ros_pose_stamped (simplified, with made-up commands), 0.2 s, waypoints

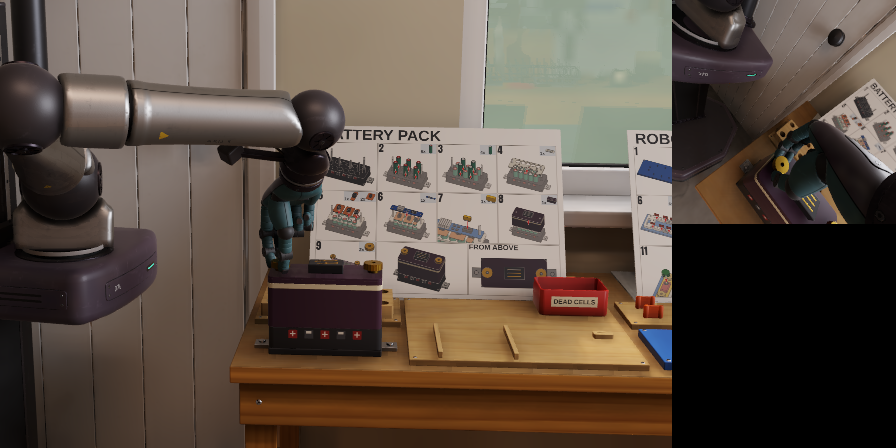R 385 -6 117, 0 1 -100, -49 87 0, 17, tips 15 29 124, 24 61 126, 6 61 125, -10 40 63, -21 39 58. Base. Camera 734 -1326 475, -20 96 -22, 98 20 1
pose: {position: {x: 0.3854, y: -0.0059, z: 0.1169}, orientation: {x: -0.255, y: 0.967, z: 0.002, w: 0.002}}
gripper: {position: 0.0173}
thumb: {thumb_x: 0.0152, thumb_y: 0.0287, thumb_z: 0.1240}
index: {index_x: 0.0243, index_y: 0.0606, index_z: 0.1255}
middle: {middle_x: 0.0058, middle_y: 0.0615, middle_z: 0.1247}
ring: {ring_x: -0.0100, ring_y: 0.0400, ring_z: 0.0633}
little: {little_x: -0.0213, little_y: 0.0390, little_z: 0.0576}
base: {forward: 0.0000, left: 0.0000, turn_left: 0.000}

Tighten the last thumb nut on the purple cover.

pose: {position: {x: 0.3854, y: -0.0061, z: 0.1174}, orientation: {x: -0.238, y: 0.971, z: 0.003, w: 0.001}}
gripper: {position: 0.0023}
thumb: {thumb_x: 0.0170, thumb_y: 0.0520, thumb_z: 0.1165}
index: {index_x: 0.0213, index_y: 0.0466, index_z: 0.1205}
middle: {middle_x: 0.0054, middle_y: 0.0522, middle_z: 0.1204}
ring: {ring_x: -0.0100, ring_y: 0.0400, ring_z: 0.0603}
little: {little_x: -0.0203, little_y: 0.0400, little_z: 0.0546}
base: {forward: 0.0000, left: -0.0001, turn_left: 0.000}
